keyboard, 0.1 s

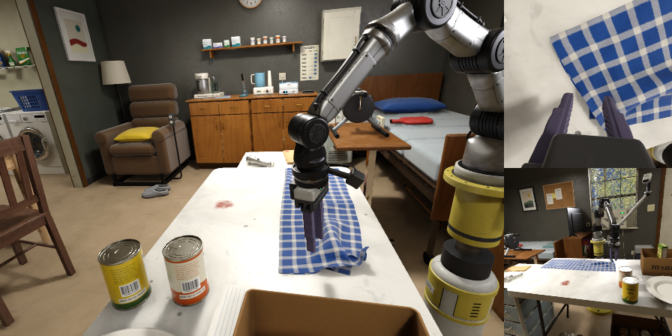R 113 341 479, 9 99 6, 55 -9 83, 34. Camera 419, -2 34 94, 100 6 0

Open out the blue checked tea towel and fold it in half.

> d12 r1 w2 k1 e4 z4
